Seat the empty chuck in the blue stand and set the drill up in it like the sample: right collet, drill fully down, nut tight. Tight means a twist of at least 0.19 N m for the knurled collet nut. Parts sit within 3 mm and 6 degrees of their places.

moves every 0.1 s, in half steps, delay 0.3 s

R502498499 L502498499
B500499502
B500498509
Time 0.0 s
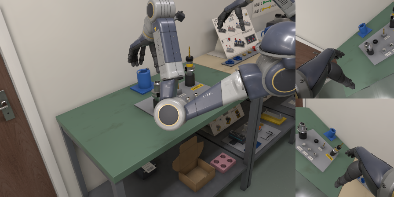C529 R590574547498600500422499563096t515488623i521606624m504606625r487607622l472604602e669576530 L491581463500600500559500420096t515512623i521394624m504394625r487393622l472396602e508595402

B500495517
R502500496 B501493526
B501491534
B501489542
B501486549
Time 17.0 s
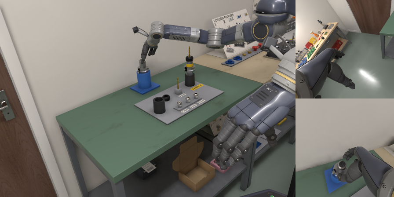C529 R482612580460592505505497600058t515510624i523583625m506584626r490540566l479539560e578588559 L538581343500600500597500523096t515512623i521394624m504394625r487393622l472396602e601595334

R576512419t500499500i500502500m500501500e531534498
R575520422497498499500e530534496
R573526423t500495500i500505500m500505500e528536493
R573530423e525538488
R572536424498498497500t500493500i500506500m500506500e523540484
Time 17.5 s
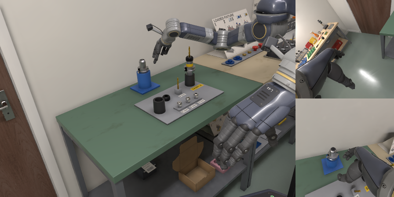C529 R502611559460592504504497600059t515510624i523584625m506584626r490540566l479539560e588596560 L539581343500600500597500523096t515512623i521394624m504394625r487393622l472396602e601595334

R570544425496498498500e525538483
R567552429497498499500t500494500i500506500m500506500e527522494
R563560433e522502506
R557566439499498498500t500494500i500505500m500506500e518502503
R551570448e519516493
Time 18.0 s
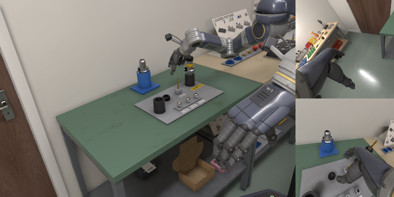C529 R521621539460592502502499600074t515502624i523592625m506591626r490540566l479539560e596605557 L539581343500600500597500523096t515512623i521394624m504394625r487393622l472396602e601595334

R539564459497498499500t500496501i500503500m500504500e521522488
R526546473i500502500
R515528487
hold
R503502501499500498500
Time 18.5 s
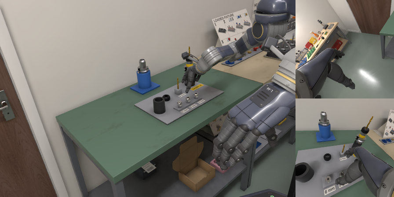C529 R535638525460592501500499600090t515494625i524599625m506599626r490540566l479539560e602609556 L539581343500600500597500523096t515512623i521394624m504394625r487393622l472396602e601595334

hold
hold
hold
hold
hold
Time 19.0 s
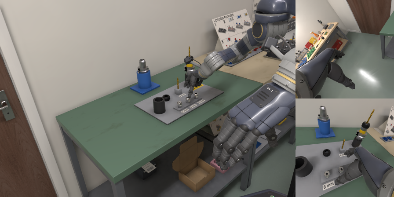C529 R536641524461592500500500600091t515494625i524599625m506599626r490540566l479539560e603609556 L539581343500600500597500523096t515512623i521394624m504394625r487393622l472396602e601595334

R501500502
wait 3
Rm500499500
Rt500499500i498502500m499484497
Rt500497499i495504499m499459483
Rt500495499i493505499m500450461
Rt500495499i494504499m501466456
Rm501487470
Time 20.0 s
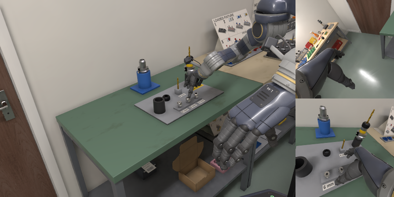C529 R536641524461592500500500600082t515493625i521602625m505578621r490540566l479539560e603609556 L539581343500600500597500523096t515512623i521394624m504394625r487393622l472396602e601595334

hold
Rm500499496
Rm500500498
R503502501t500507502i500495501
R503508501
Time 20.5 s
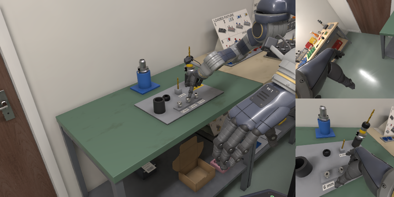C529 R536641524461592500500500600071t515488623i515604624m506543575r490540566l479539560e603609556 L539581343500600500597500523096t515512623i521394624m504394625r487393622l472396602e601595334

R503516501t500514501i500489500
R502524499
R503526501i500494499
R503526501500498500500t500507499i500491499
R503524501t500511500i500488500
R501520502t500511500i500489500
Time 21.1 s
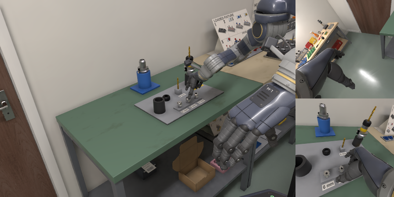C529 R536645524461592500500500600049t515503625i515590626m506544575r490540566l479539560e605610555 L539581343500600500597500523096t515512623i521394624m504394625r487393622l472396602e601595334

R501516502t500510500i500495500
R502512499t500507500i500495500e497498502
Rt500500499i500496500m500500499
R503502501t500504499i500490499m500500497r500501498l500500498
Rt500501500i500499500m500499500r500501500l500499500
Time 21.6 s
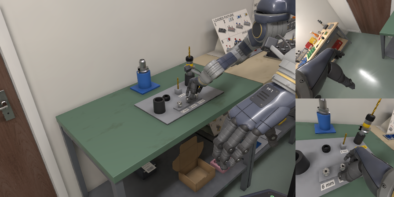C529 R536651524461592500499500600029t515517625i515577625m506544575r490540566l479539560e606610555 L539581343500600500597500523096t515512623i521394624m504394625r487393622l472396602e601595334

Rt500506500i500496499m500499500r500500499l500500499
Rt500501500i500498500m500500502r500500501l500500501
Rt500509500i500489500
Rt500510501
Rt500510500i500496500
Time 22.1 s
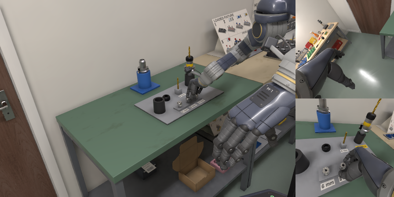C529 R536652524461592500499500600020t515522624i516570625m506543573r490540565l479539559e606610556 L539581343500600500597500523096t515512623i521394624m504394625r487393622l472396602e601595334

Rt500500499i500498499
Rt500504498i501492498m500500498r500500499l500500499
Rt501510497i502486496m500500497r500500497l501500497
Rt501513497i502486496m500500497
Rt501515496i502487496m500500497r500500497l501501497
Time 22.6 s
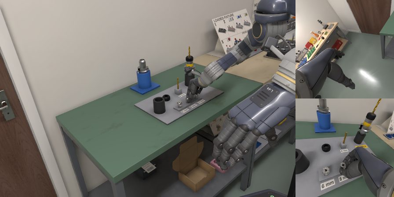C529 R536652524461592500499500600011t515527624i515564625m506543575r490541566l479539560e606610556 L539581343500600500597500523096t515512623i521394624m504394625r487393622l472396602e601595334

Rm500500497r500500497
Ri502487496m500500497l500500498
Rm500500497r500500497l500500498
R501488502
R501470502m500500497r500501497l500501498
